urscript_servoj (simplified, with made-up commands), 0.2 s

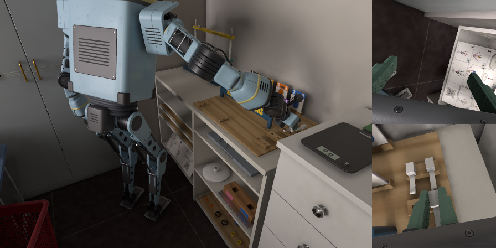R joints 117 131 -131 79 -44 16 123, 101 -814 842, 59 -40 -71, -56 -83 0, 15. L joints 1 25 -48 45 -137 -22 -114, 132 298 441, 55 -22 -80, 66 -48 58, 110. Torso joints 475. Base. Camera -882 -819 1435, 74 39 -55, 45 -89 -3
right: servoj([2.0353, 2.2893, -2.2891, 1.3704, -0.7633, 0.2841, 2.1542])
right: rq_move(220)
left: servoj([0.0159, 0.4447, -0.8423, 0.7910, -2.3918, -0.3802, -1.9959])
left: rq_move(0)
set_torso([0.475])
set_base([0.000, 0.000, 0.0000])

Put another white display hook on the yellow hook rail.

right: servoj([2.0094, 2.2886, -2.2710, 1.3846, -0.7578, 0.2831, 2.1630])
right: rq_move(255)
left: servoj([0.0155, 0.4446, -0.8416, 0.7917, -2.3916, -0.3796, -1.9969])
set_base([0.000, 0.000, 0.0001])
